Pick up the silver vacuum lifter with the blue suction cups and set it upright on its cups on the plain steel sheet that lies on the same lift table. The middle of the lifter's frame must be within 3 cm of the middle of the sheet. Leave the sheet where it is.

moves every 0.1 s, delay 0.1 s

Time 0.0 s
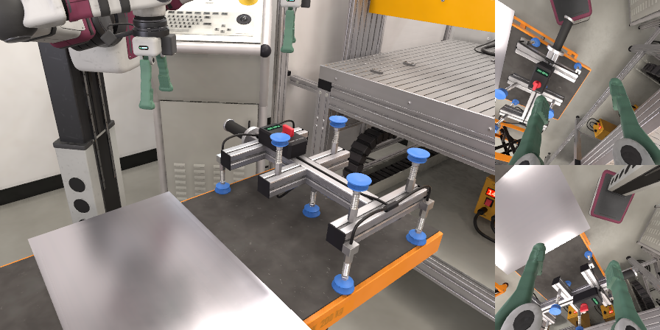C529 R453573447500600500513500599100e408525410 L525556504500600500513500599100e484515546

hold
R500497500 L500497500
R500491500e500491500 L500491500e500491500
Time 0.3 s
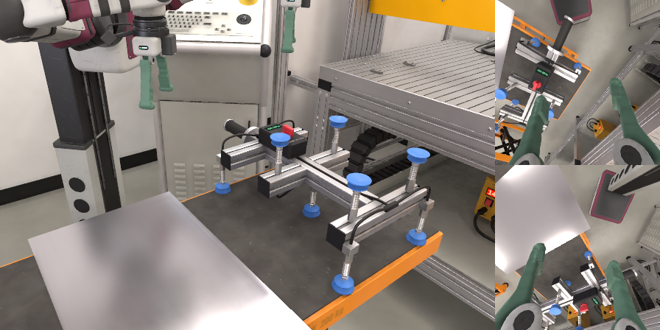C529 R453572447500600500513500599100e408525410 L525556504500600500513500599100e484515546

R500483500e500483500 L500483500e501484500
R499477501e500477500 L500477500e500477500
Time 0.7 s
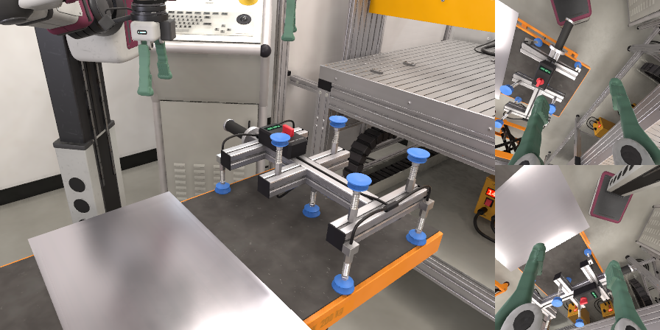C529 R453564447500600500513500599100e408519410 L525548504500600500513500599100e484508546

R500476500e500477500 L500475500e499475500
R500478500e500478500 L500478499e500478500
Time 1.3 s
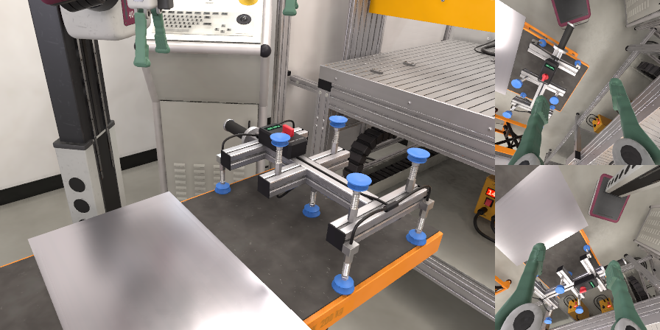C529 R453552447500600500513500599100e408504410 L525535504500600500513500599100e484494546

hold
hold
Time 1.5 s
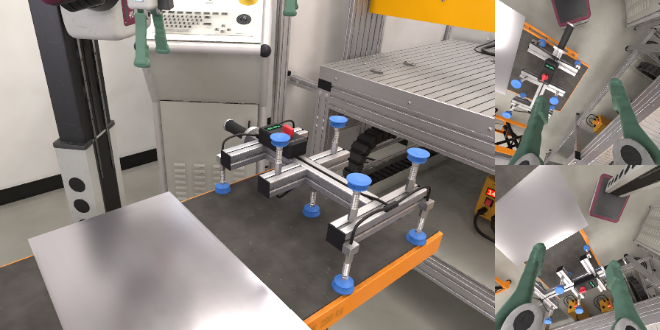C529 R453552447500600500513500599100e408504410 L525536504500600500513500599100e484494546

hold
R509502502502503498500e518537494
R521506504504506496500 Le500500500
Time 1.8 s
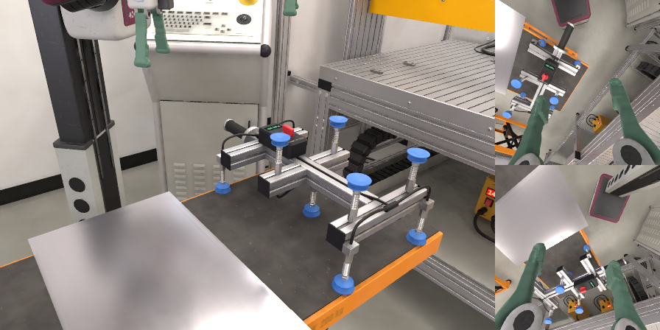C529 R453552447500600500513500599100e408504410 L525536504500600500513500599100e484494546

R531510505506509494500
R538511506507511493500
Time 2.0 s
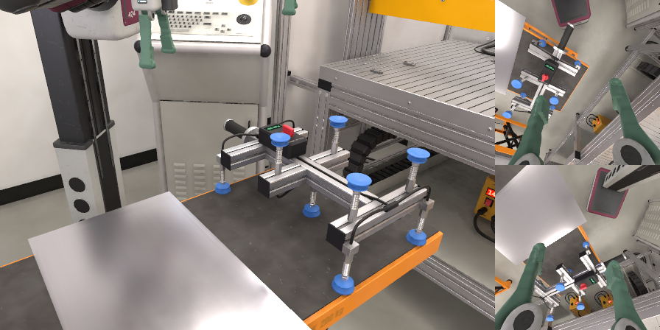C529 R457553448503600503517496598100e415518408 L525535504500600500513500599100e484494546

R540511508508511492500
R540511510509512492500
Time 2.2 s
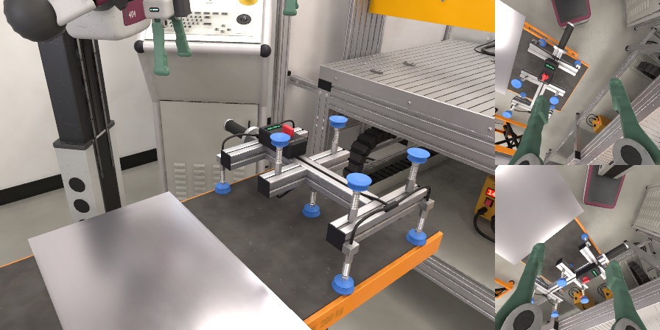C529 R468556449510599510527488596100e424531410 L525536504500600500513500599100e484494546

R541511510509513492500
R543511510508513493500
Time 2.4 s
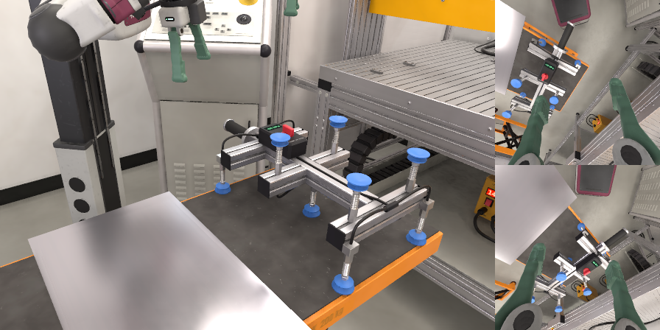C529 R474558451515598514533482593100e426535411 L525536504500600500513500599100e484494546

R546513511508513495500
R548515512507514497500
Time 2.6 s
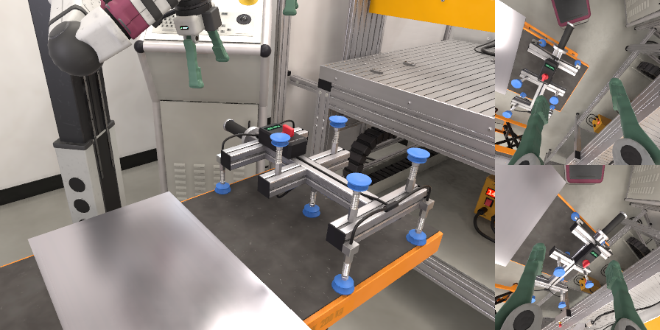C529 R483560453521596518541474588100e432541415 L525535504500600500513500599100e484494546

R548516512505514499500
R547517512503514501500
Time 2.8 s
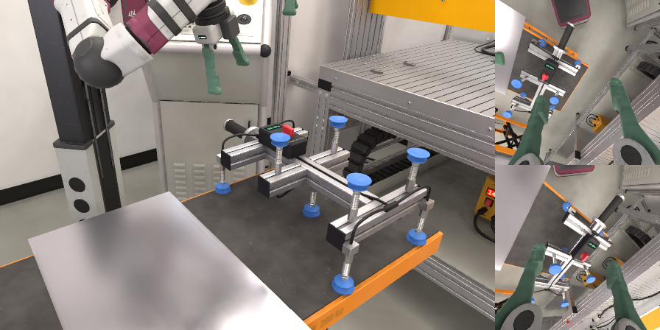C529 R494564455525594522549469581100e439548420 L525535504500600500513500599100e484494546

R545520511501514503500
R542523511499515505500
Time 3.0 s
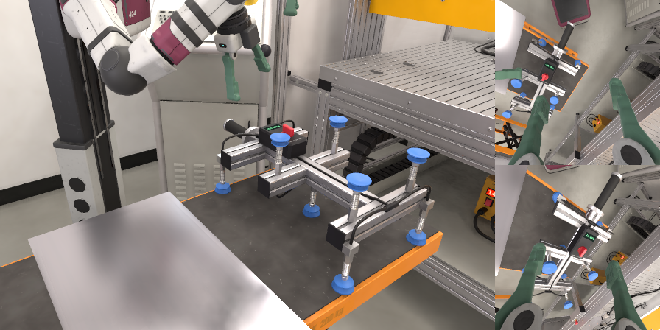C529 R504568458525594522557467575100e447552427 L525536504500600500513500599100e484494546

R536526509497514506500
R531529507496513507500
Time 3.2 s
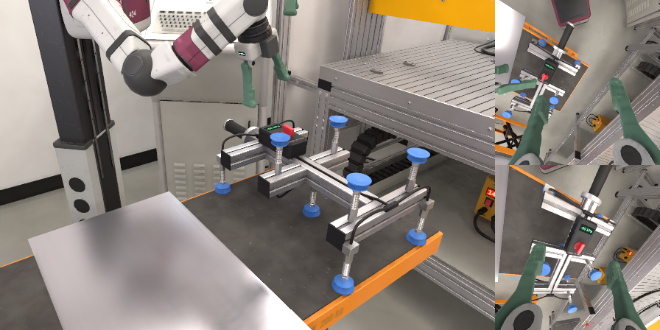C529 R515574461522596518569471567100e457556439 L525535504500600500513500599100e484494546

R522528503495509506500
R513523501495505505500
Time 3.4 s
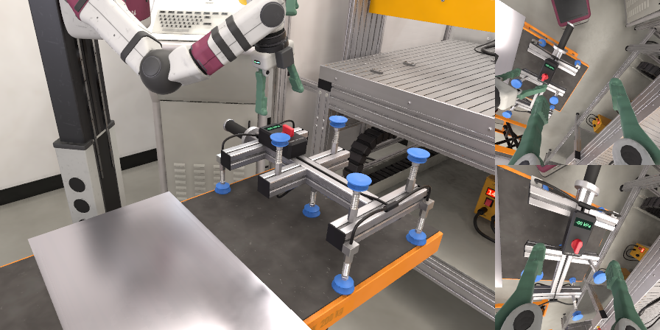C529 R522581462518597514576478561100e461556445 L525535504500600500513500599100e484494546

R506513499
R502504499
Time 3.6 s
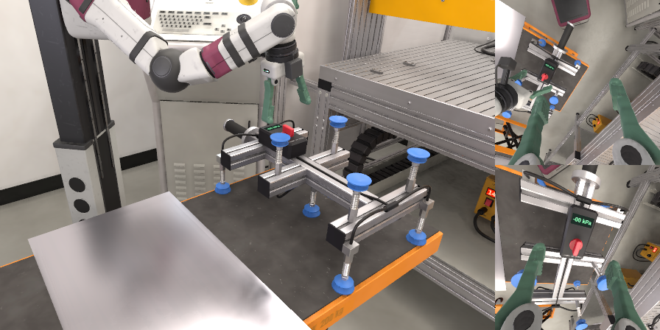C529 R524586462514598510578483560100e462557447 L525536504500600500513500599100e484494546

hold
hold
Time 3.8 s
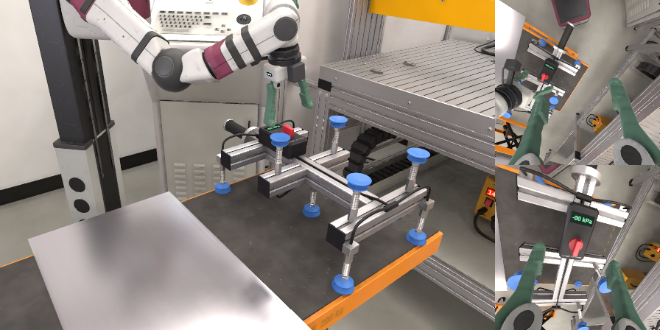C529 R524586462515598510578482560100e462557447 L525536504500600500513500599100e484494546

R503507498499500501500
R508516495498500502500
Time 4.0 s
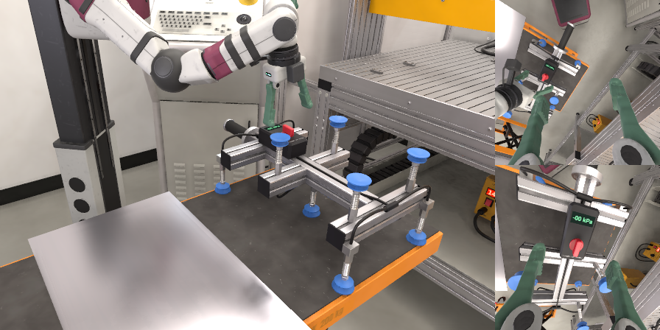C529 R524586462515598510578482560100e463557447 L525535504500600500513500599100e484494546

R509525494496500505500
R507533494493500507488
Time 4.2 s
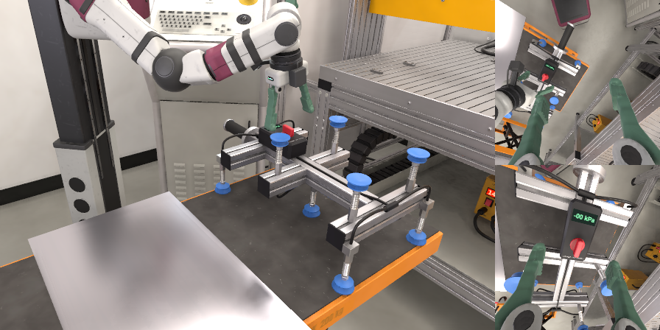C529 R525589461513599509579484560100e463557448 L525535504500600500513500599100e484494546

R506538495492500507500
R505538495493500506500
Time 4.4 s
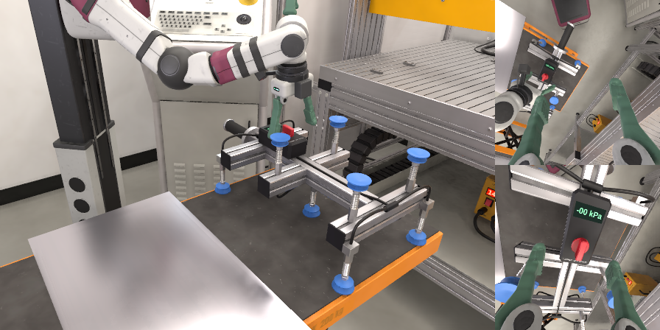C529 R527597459507600504579492560100e465557451 L525535504500600500513500599100e484494546

R503533496
R503527496499500500478
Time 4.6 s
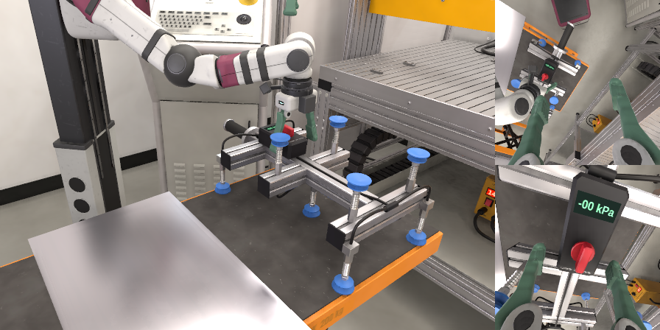C529 R528605458502600499580499561099e467556454 L525535504500600500513500599100e484494546

R502520496
R503514496
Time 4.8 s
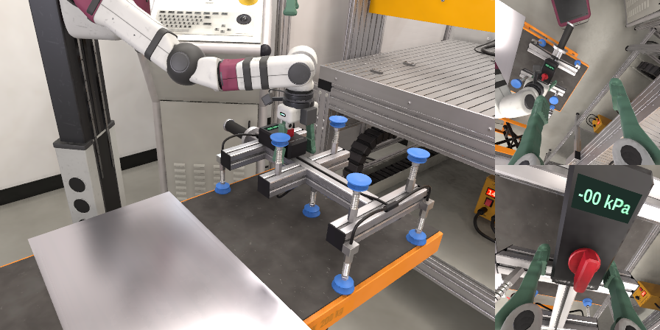C529 R529611457501600498580500561083e468556456 L525535504500600500513500599100e484494546

R503510496
R503506496
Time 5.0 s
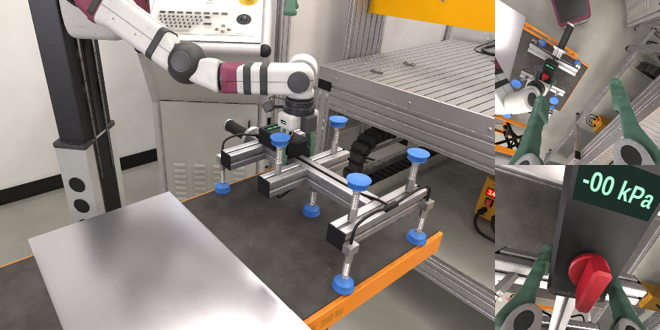C529 R530615456501600498580500561077e469554456 L525535504500600500513500599100e484494546

R502502497
R501501497499500500500
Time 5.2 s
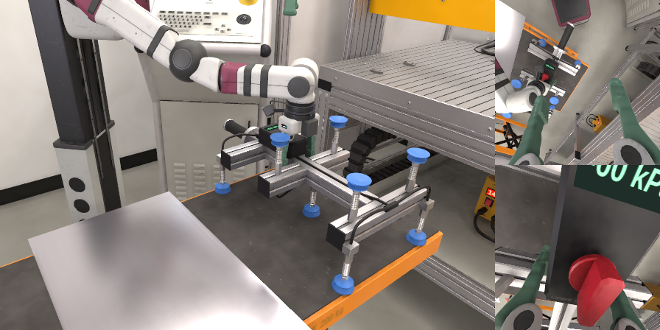C529 R530616456501600498579500561076e469554456 L525535504500600500513500599100e484494546

hold
R502501498500500500460
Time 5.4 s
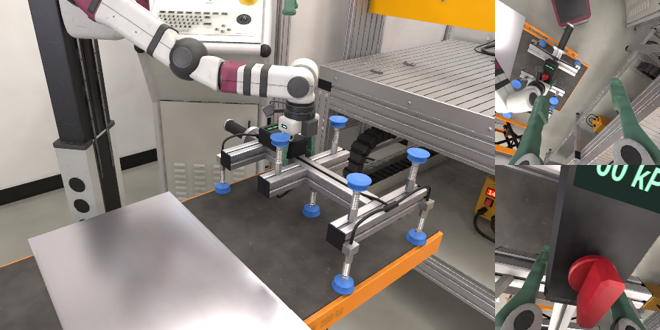C529 R530616456501600498579500561076e470554456 L525535505500600500513500599100e484494546

R502501498500500500490
R501500498500500500460
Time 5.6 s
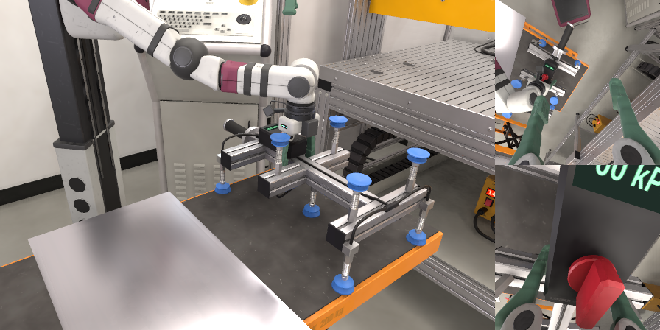C529 R530616456501600498579500561076e470553457 L525535504500600500513500599100e484494546

R501500498500500500490
R502500498500500499460
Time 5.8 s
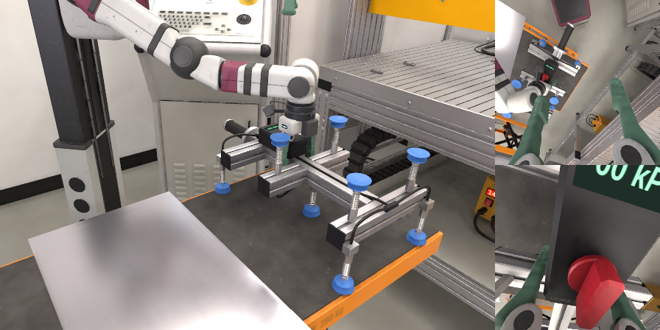C529 R530616456501600498579500561069e470553456 L525535504500600500513500599100e483494546

R502500498499500499460
R501500497499500500490
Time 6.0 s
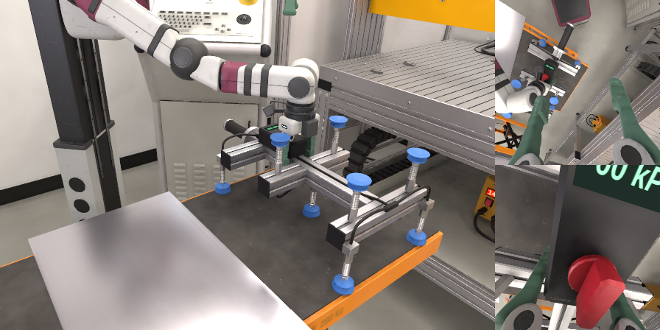C529 R530616456501600498579500561067e469554457 L525535504500600500513500599100e483494546

R501500497500500500490
R502500498500500500460
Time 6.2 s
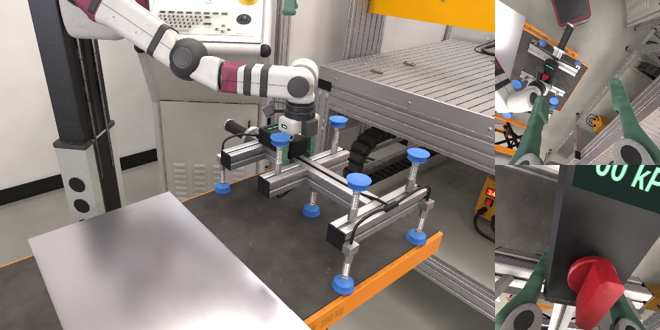C529 R530616456501600498579500561061e469554457 L525535504500600500513500599100e483494546

R502500498500500500490
R502500498500500500490
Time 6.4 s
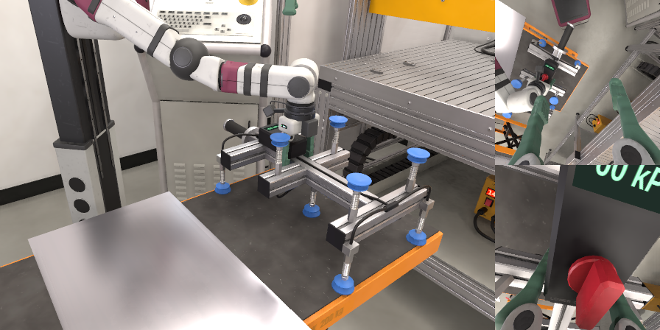C529 R530616456501600498579500561061e470553457 L525535504500600500513500599100e483494546

R502500497500500500490
hold
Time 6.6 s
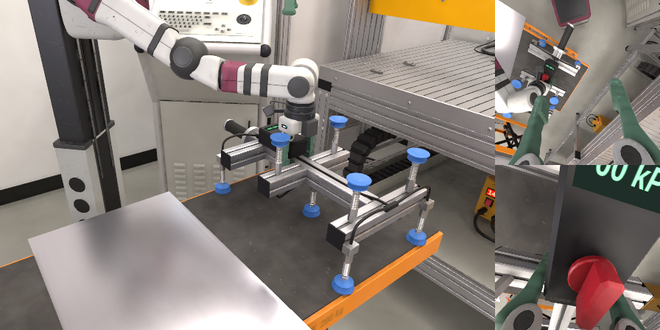C529 R530616456501600498579500561061e470553457 L525535504500600500513500599100e483494546

hold
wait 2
R502497497
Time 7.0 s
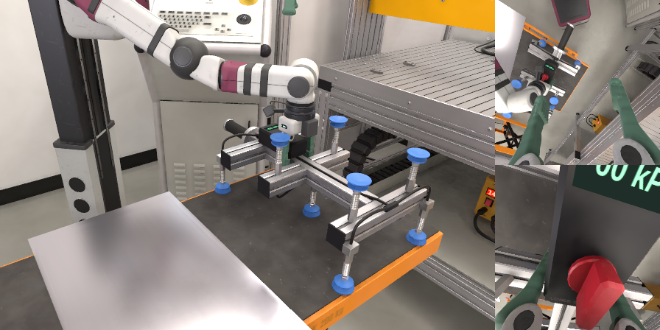C529 R530616456501600498579500561060e470553457 L525535505500600500513500599100e483494546

R502494498
R502491498499500499500
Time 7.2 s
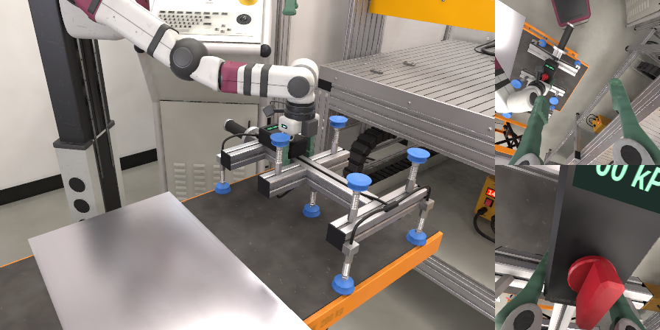C529 R530616456501600498579500561060e469554457 L525535504500600500513500599100e483494546

R502487497
R502481497498500498500
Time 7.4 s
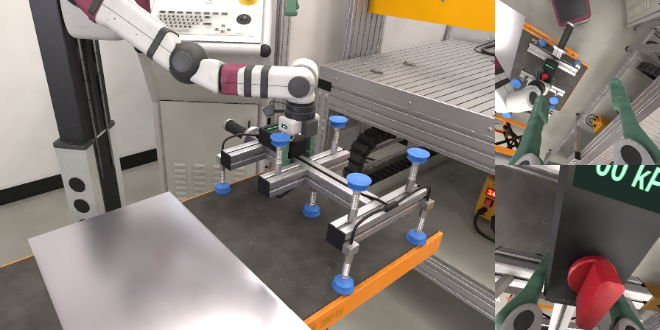C529 R530616456501600497579500561060e469555456 L526536504500600500513500599100e483494546

R501474498497500497500
R500468500496500496500
